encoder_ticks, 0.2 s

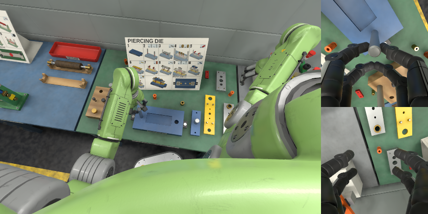R joints 50 -18 88 40 123 144 19, 351 -514 228, 0 0 -100, 58 82 0, 66, tips 18 -41 147, 18 41 147, -18 41 147, -18 -41 147. L joints -27 -33 76 59 134 128 99, 398 33 131, 0 -1 -100, -47 88 0, 13, tips 18 14 146, 18 -15 146, -18 -5 143, -18 5 143. Torso joints 823. Base. Head -13 67. Camera 89 -15 825, 38 -9 -92, -23 -97 0
2612,1842,3054,2507,3451,3684,2263,66,18,-41,147,18,41,147,-18,41,147,-18,-41,147,1740,1674,2917,2721,3577,3509,3174,13,18,14,146,18,-15,146,-18,-5,143,-18,5,143,823,0,0,2048,1895,2811

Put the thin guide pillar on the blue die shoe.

2613,1846,2990,2546,3484,3635,2304,66,18,-41,147,18,40,147,-18,40,147,-18,-41,147,1741,1680,2895,2726,3590,3489,3186,0,18,1,141,18,5,138,-18,7,137,-18,-7,137,823,0,0,2048,1896,2810
